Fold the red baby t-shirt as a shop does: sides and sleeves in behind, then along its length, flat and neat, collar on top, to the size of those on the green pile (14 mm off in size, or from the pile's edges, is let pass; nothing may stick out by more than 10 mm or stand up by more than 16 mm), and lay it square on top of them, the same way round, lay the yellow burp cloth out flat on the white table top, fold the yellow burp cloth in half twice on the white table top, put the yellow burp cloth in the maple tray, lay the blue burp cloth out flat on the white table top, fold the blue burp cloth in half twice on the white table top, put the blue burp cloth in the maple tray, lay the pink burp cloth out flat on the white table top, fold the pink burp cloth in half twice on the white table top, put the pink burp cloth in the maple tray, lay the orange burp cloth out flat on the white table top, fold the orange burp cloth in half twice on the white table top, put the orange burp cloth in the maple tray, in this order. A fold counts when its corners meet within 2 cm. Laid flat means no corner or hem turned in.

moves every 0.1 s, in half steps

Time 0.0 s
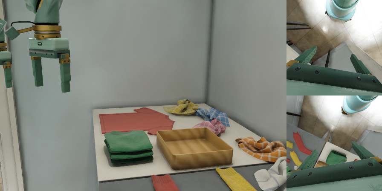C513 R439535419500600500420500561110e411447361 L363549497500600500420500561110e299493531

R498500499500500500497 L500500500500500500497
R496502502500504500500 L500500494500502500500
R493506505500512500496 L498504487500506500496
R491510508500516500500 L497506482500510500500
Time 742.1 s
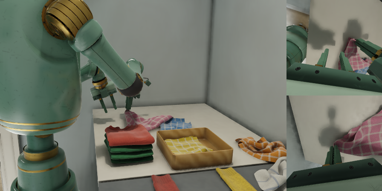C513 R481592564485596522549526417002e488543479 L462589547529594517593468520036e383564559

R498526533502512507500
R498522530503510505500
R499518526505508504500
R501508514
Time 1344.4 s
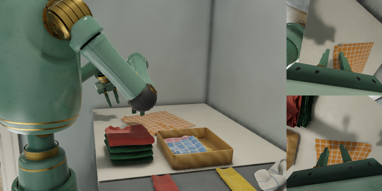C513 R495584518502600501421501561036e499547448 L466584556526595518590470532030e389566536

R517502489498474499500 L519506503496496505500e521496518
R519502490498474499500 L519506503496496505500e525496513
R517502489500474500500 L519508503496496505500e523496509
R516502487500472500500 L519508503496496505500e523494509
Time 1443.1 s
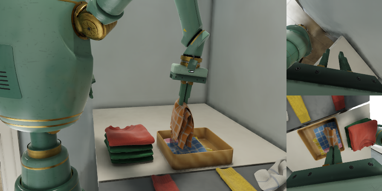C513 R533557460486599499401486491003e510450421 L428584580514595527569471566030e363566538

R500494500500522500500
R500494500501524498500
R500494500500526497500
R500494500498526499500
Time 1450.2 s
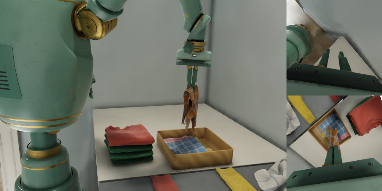C513 R541545468496600501402496518003e508442426 L428584581514595527569471566030e363566538

hold
hold
hold
hold
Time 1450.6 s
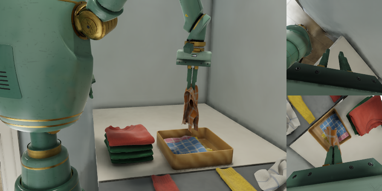C513 R541545468496600501402496518003e508442426 L428584581514595527569471566030e363566538

hold
hold
hold
hold
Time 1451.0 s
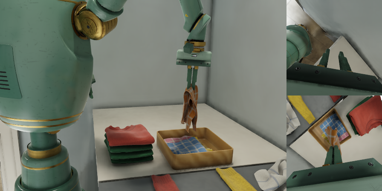C513 R541545468496600501402496518003e508442426 L428584581514595527569471566030e363566538

hold
hold
hold
hold
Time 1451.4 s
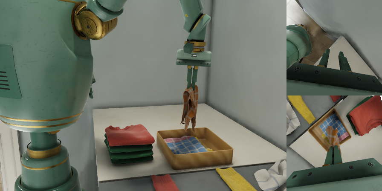C513 R541545468496600501402496518003e508442426 L428584581514595527569471566030e363566538

hold
hold
hold
hold
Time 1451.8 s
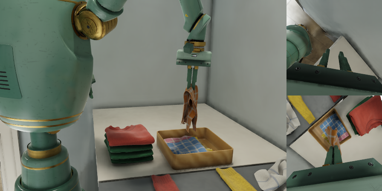C513 R541545468496600501402496518003e508442426 L428584581514595527569471566030e363566538

hold
R498500506500494500500
R497500510500488500500
R495500512500484500500
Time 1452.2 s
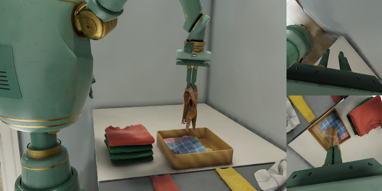C513 R541546469496600500401496514003e509442427 L428584581514595527569471566030e363566538

R495500512501482498500
R494500513501480498500
R494500516501478498500
R494500516501478498500
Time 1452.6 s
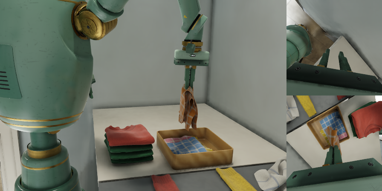C513 R540546472497600501400497499003e510444426 L428584580514595527569471566030e363566538

R494500516498476499500
R496500517498476499500
R496502517501474498500
R494502519501472498500
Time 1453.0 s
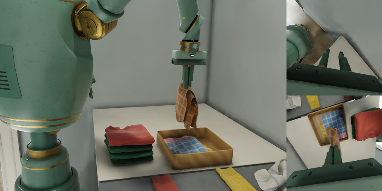C513 R539546476498600500402498480003e512446427 L428584581514595527569471566030e363566538

R493502520501472498500
R495502522501472498500e514518499
R495502522501472498500e515520497
R495502522500470497500
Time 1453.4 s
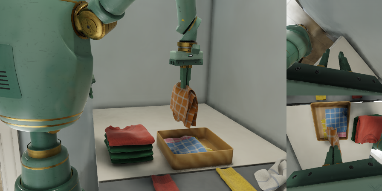C513 R538547481499600500409499459003e515449427 L428584581514595527569471566030e363565539

R493502523500470497500
R493502523500468500500
R493502523500468500500
R492504522500468500500
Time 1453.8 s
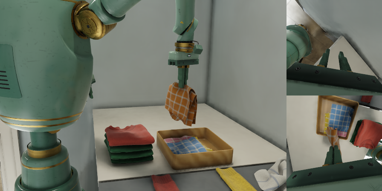C513 R536547486500600500422500438003e519453428 L428584581514595527569471566030e362565539

R491506523500468500500
R491506526500468500500
R491506526500468500500
R491506523503470500500
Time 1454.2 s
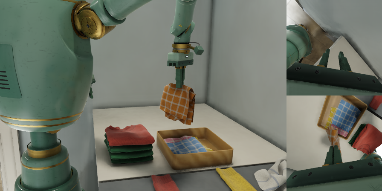C513 R535549492500600499439499420003e523458430 L428584581514595527569471566030e362565539

R489506525503470500500
R489508525500468500500
R491508523500470500500
R491508523500470500500
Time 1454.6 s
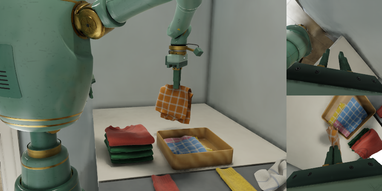C513 R533550496500600500457500410003e527464432 L428584581514595527569471566030e362565539

R491510523500470500500
R492512525498472499500
R493514523496472499500
R495516522493474499500
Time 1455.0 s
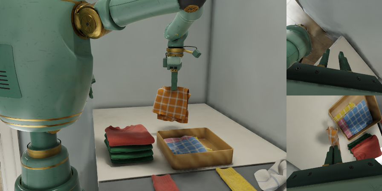C513 R531553502500600498482498402003e532474435 L428584581514595527569471566030e362565539

R493520520493476499500
R493522520494476498500
R494522519494476498500
R494524519496478499500
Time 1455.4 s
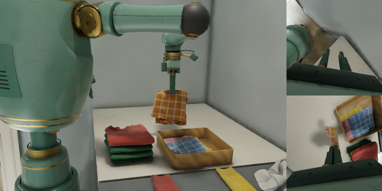C513 R530558507501600493500493400003e535492440 L428584581514595527569471566030e362565539

R494524519496478499500
R494522516496480499500
R494520516496482499500
R494520513496484499500
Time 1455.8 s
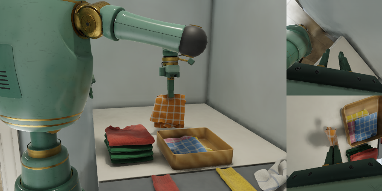C513 R529563511503599490515490402003e535505445 L428584581514595527569471566030e362565539

R495518512497486497500
R498510506498492499500
R499502502
hold
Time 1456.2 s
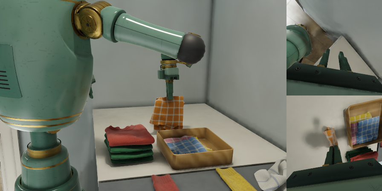C513 R528566513505599489522488403003e534510447 L428584581514595527569471566030e362565539

hold
hold
hold
hold
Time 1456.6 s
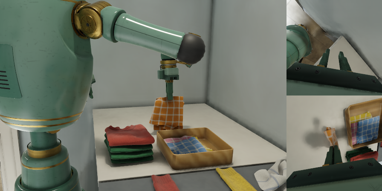C513 R528566513504599489522488403003e534510447 L428584581514595527569471566030e362565539

hold
hold
hold
hold
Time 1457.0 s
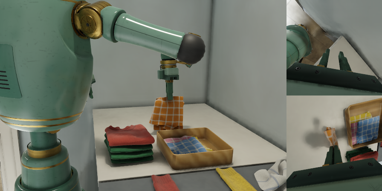C513 R528566512504599489522488403003e534510447 L428584581514595527569471566030e362565539

R496504507497500500500
R494510516496498499500
R493514523494498498500
R494514526493498496500
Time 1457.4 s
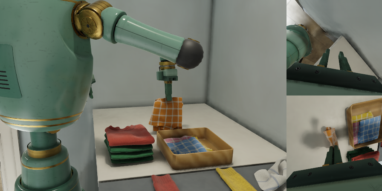C513 R527568516505599486522485404003e534515452 L428584581514595527569471566030e362565539

R492516528491498498500
R494518529491498498500
R494520529493498496500
R491522532493498496500
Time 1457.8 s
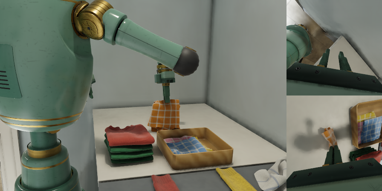C513 R526572522507598479523478405003e533521462 L428584581514595527569471566030e362565539

R490522533494498498500
R492524535494498498500
R492524535494498498500
R492526535494498498500
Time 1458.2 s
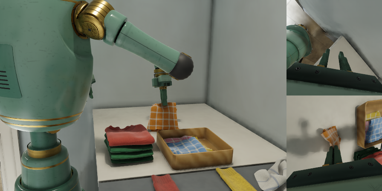C513 R524578530509596474524473407003e531526473 L428584581514595527569471566030e362565539

R493528533
R491530532500498500500
R490530531503498500500
R491530529504498501500
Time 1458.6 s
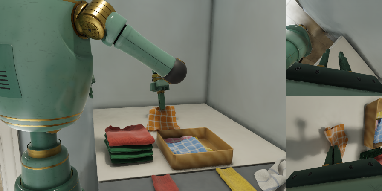C513 R522585537509596473525471408003e527532480 L428584581514595527569471566030e362565539

R493530530504498501500
R494530529506500500500e473534516
R495528525507500501500
R496526520509498502500
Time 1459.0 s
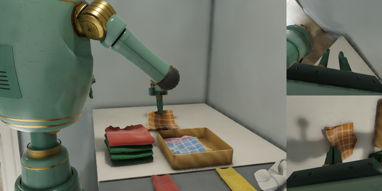C513 R521591544508597476526475407003e521539484 L428585581514595527569471566030e363566538

R494526519512498502500
R496524517512500502500
R497522513510500503500
R497518510509500502500
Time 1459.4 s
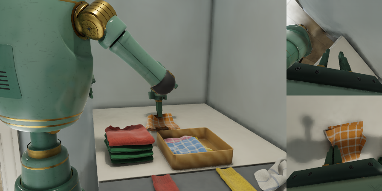C513 R520597547506598484527483405003e518543484 L428584581514595527569471566030e363566538

R498510506
hold
R500500500
hold
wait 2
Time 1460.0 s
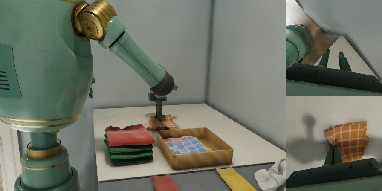C513 R520598548506599486527484405003e517543484 L428584581514595527569471566030e363566538

R499500502503500500515
R499502504503502500512
R500502506503502500500
R499502507504502501506
